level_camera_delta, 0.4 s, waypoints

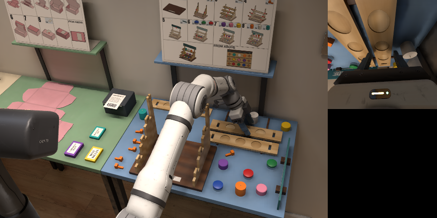R 249 1049 1041, 44 88 -17, 36 0 93, 64. Base. Camera 1090, -7 66 75, 99 11 0

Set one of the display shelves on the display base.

R500519500 B500500500
